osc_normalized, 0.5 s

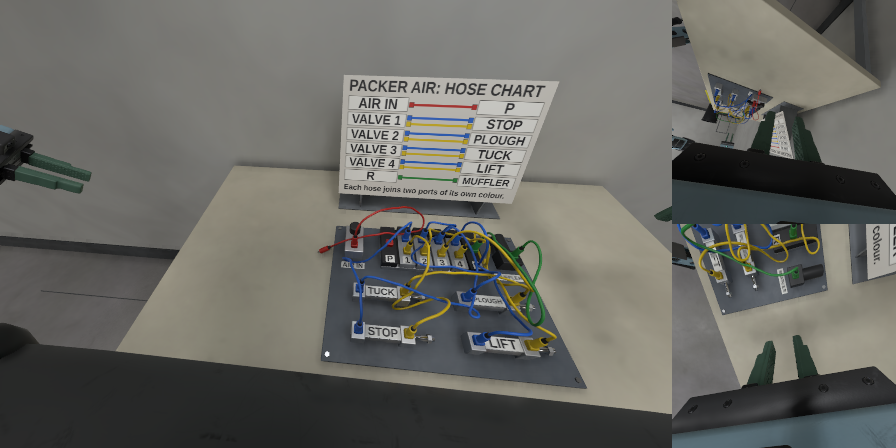R 461 -523 246, -1 17 -98, 100 1 -1, 26. L 463 522 253, 26 -70 -67, 94 34 0, 26. Base. Head 5 50. Camera 174 7 523, 64 6 -76, 9 -100 0

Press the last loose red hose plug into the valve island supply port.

[0.000, 0.000, 0.000, 0.000, 0.000, 0.000, 0.53, 0.000, 0.000, 0.000, 0.000, 0.000, 0.000, 0.54, 0.000, -0.502, 0.000, 0.000, 0.000]
